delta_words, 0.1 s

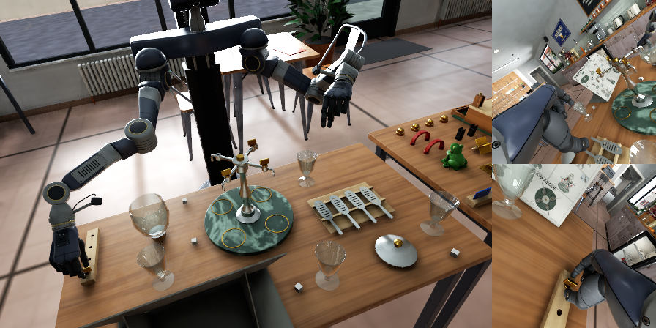R -555 729 505, 2 100 -9, 27 -9 -96, 13, tips 15 27 124, 15 67 126, 6 44 74, -10 40 66, -21 39 60. L 204 483 807, -23 86 -45, 40 50 77, 48, tips 15 -4 124, 15 -89 125, 6 -43 74, -10 -40 66, -21 -39 59. Base. Camera 765, -6 61 79, 99 10 0

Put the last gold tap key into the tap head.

R right 1 tipaway 0 close 1t500502500i500497500m500500500r500500500l500500500 L right 0 close 1t500500500m500500500r500500500l500500500
